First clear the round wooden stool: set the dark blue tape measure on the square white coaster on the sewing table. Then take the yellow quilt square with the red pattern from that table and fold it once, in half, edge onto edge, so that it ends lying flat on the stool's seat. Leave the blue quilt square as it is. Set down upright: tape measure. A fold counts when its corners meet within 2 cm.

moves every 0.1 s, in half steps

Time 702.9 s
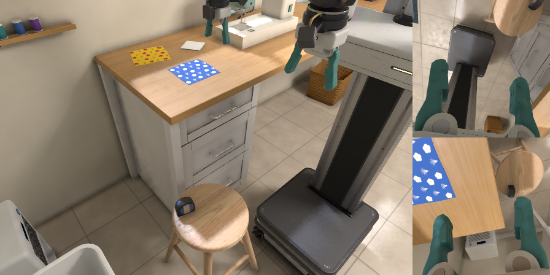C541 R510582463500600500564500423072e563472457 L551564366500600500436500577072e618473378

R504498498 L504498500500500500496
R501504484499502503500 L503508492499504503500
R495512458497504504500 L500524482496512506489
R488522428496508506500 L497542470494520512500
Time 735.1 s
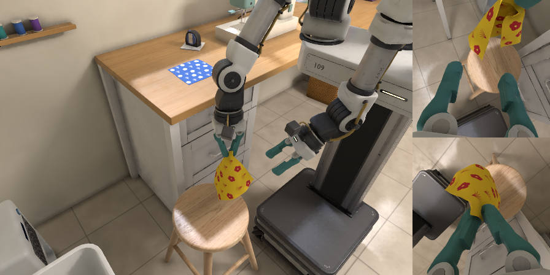C541 R515621372503598479401500483002e557509410 L542625368429571494490499600043e593511368

hold
hold
hold
hold
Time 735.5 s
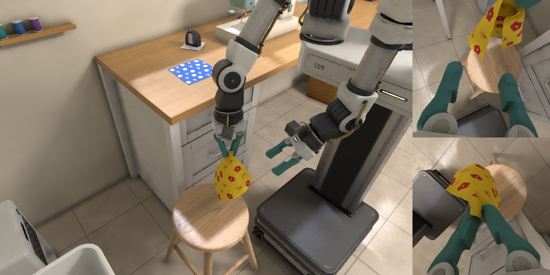C541 R515621372504598480401500483002e556510410 L542625368429571494490499600043e593511368

hold
hold
hold
hold
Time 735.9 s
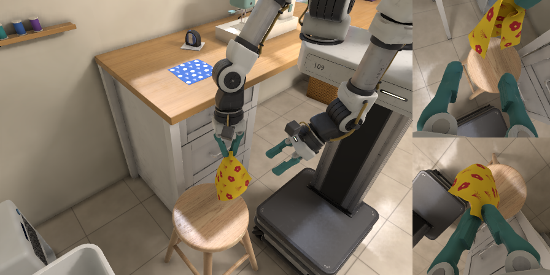C541 R515621372504598479401500483002e556510410 L542625368429571494490499600043e593511368

hold
hold
hold
hold
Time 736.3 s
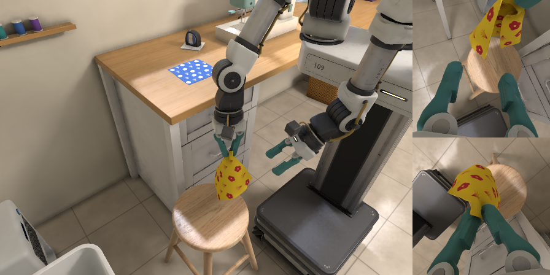C541 R515621372504598480401500483002e556510410 L542625368429571494490499600043e593511368

hold
hold
hold
hold
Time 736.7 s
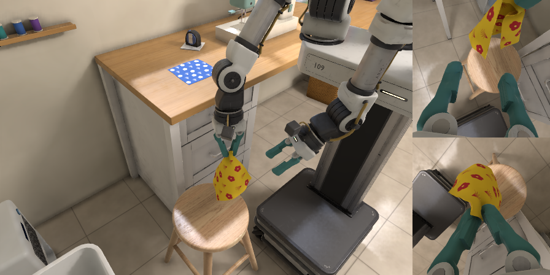C541 R515621372504598480401500483002e556510410 L542625368429571494490499600043e593511368

hold
hold
hold
hold
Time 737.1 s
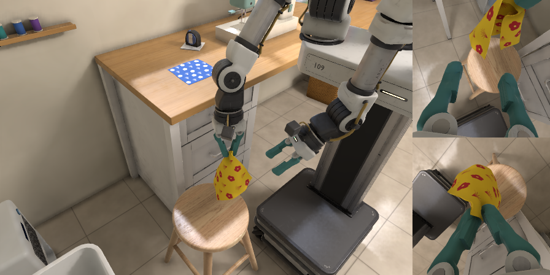C541 R515621372504598479401500483002e556510410 L542625368429571494490499600043e593511368

hold
hold
hold
hold
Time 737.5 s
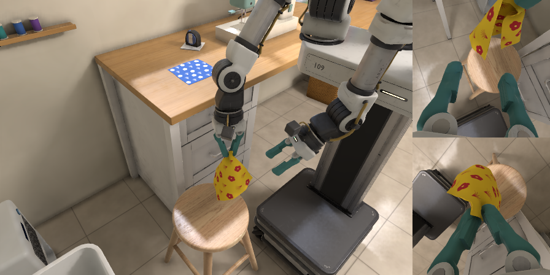C541 R515621372504598480401500483002e556510410 L542625368429571494490499600043e593511368

hold
hold
hold
hold
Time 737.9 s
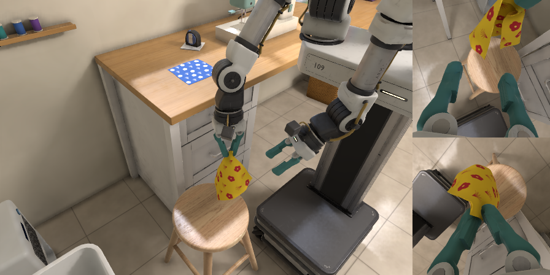C541 R515621372504598479401500483002e556510410 L542625368429571494490499600043e593511368

hold
hold
hold
hold
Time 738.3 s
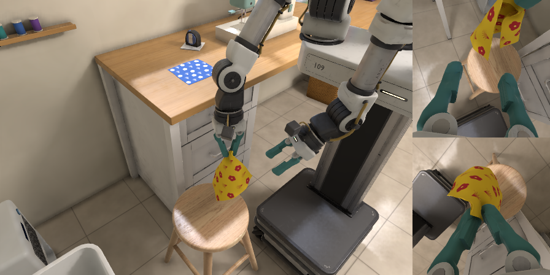C541 R515621372504598479401500483002e556510410 L542625368429571494490499600043e593511368

hold
hold
hold
hold
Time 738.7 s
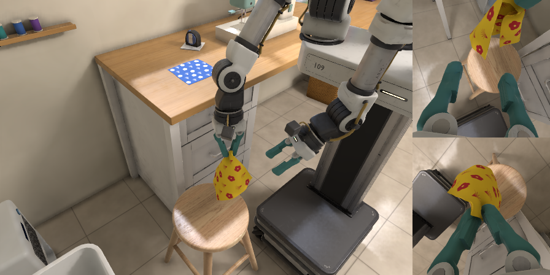C541 R515621372504598479401500483002e556510410 L542625368429571494490499600043e593511368

hold
hold
hold
hold
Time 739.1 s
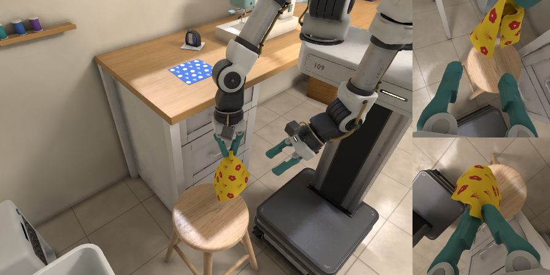C541 R515621372504598479401500483002e556510410 L542625368429571494490499600043e593511368

hold
hold
hold
hold
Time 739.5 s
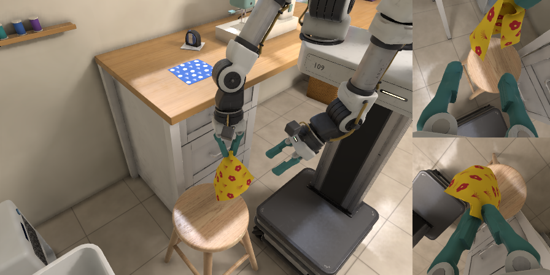C541 R515621372504598479401500483002e556510410 L542625368429571494490499600043e593511368

hold
hold
hold
hold
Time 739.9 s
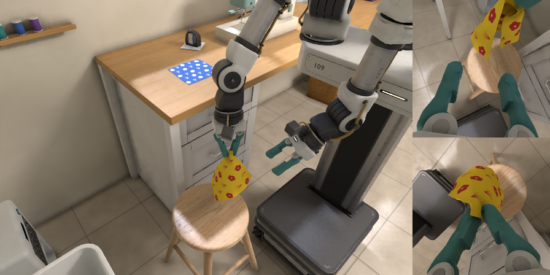C541 R515621372504598479401500483002e556510410 L542625368429571494490499600043e593511368

hold
hold
hold
hold
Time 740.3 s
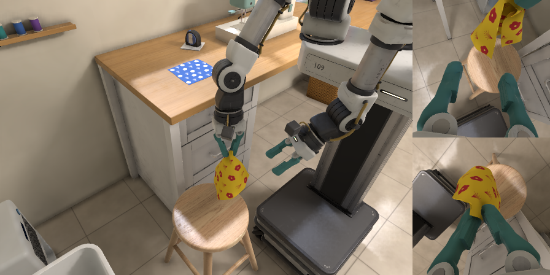C541 R515621372504598479401500483002e556510410 L542625368429571494490499600043e593511368

hold
hold
hold
hold
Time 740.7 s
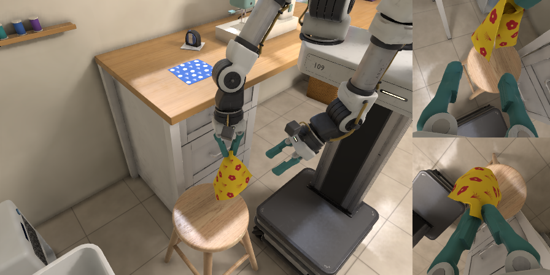C541 R515621372504598479401500483002e556510410 L542625368429571494490499600043e593511368

hold
hold
hold
hold
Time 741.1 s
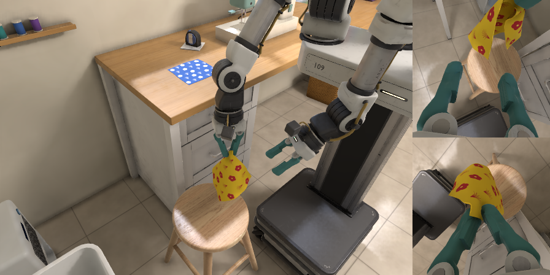C541 R515621372504598479401500483002e556510410 L542625368429571494490499600043e593511368

hold
hold
hold
hold
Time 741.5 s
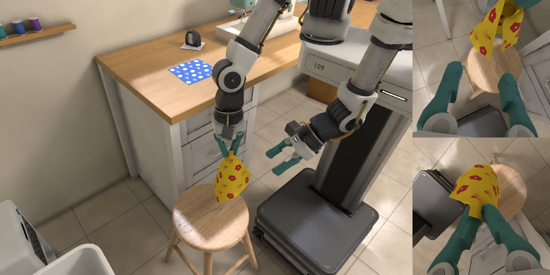C541 R515621372504598479401500483002e556510410 L542625368429571494490499600043e593511368

hold
hold
hold
hold
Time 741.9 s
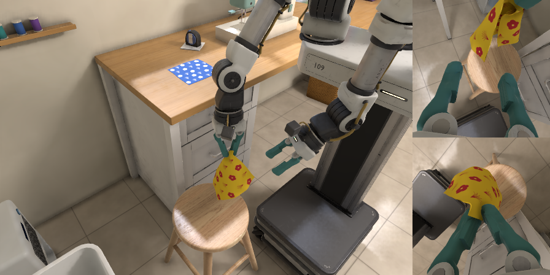C541 R515621372504598479401500483002e556510410 L542625368429571494490499600043e593511368

hold
hold
hold
hold
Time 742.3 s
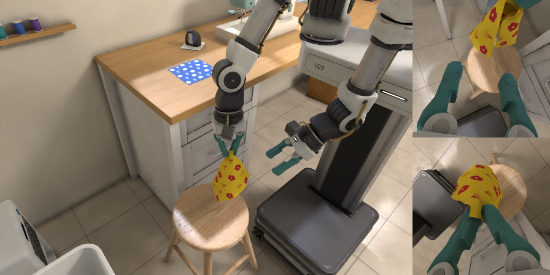C541 R515621372504598479401500483002e556510410 L542625368429571494490499600043e593511368

hold
hold
hold
hold
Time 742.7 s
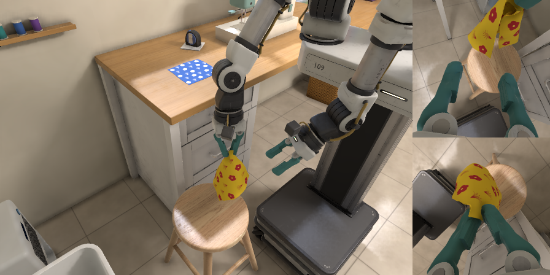C541 R515621372504598479401500483002e556510410 L542625368429571494490499600043e593511368

hold
hold
L495504504500490500500
L490510507500482500497
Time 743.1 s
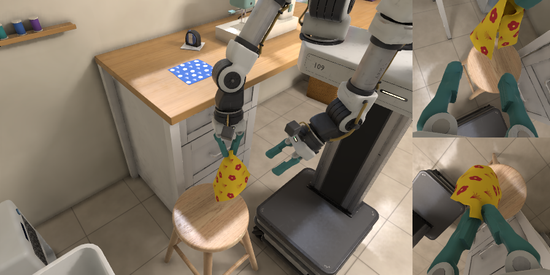C541 R515621372504598480401500483002e556510410 L542625368430571492489499599043e593511368

L483514510500472500500
L481516511498466501495
L479520512498462501500
L479520512500462500500
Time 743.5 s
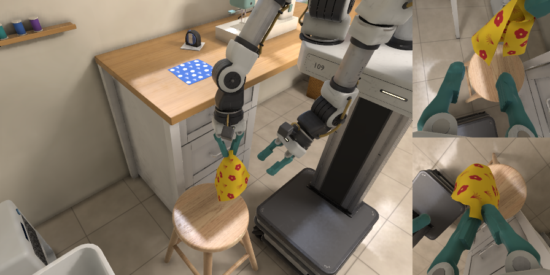C541 R515621372504598480401500483002e556510410 L538629370433570478468500595038e589515376

L479520512500464500500
L478520510500468500500
L477526502500478500500
L474530492500488500500
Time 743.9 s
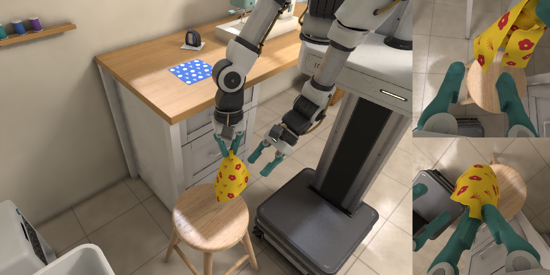C541 R515621372504598479401500483002e556510410 L534633371439571465449499586038e585521383

L475532485
L477528484500498500500
L486518489
hold
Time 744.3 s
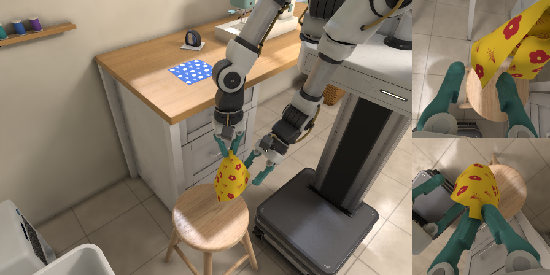C541 R515621372504598479401500483002e556510410 L529639369440571463447499585038e582527382

hold
hold
L502498499
hold
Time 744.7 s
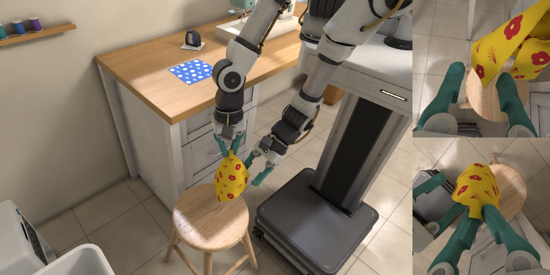C541 R515621372504598479401500483002e556510410 L529639369440571463447499585038e582527382

hold
R503498501
hold
L501498502
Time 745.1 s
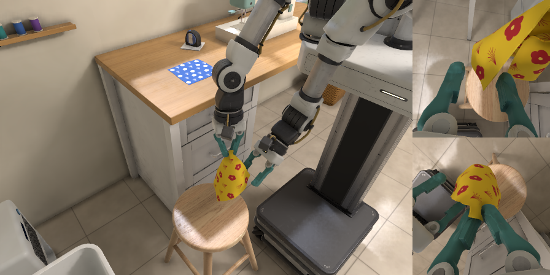C541 R515621372504598479401500483002e556509410 L529639368440571463447499585038e582527382

L498502505
L494504510500500500462
L495504509
L498500505
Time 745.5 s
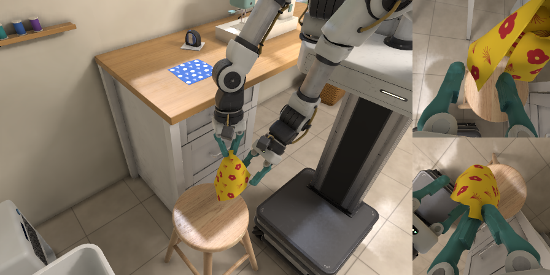C541 R515621372504598479401500483002e556509410 L527640370440571463447499585033e582528383

hold
hold
hold
hold
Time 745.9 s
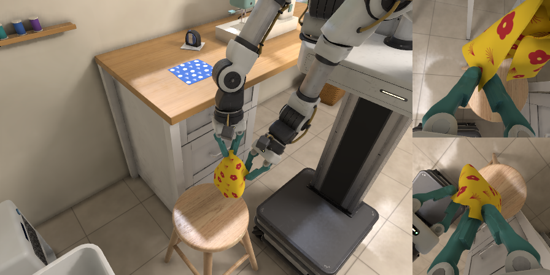C541 R515621372504598479401500483002e556509410 L527640370440571463447499585002e582528383

hold
hold
hold
hold
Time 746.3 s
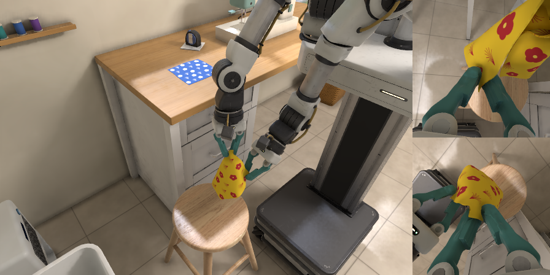C541 R515621372504598479401500483002e556509410 L527640370440571463447499585002e582528383

R503506505493500499500 L502496499500508496500
R504518513483500497500 L504494498502516490500
R506530522473500495500 L504490498504526485500
R505534524466500494500 L502486499504532480500
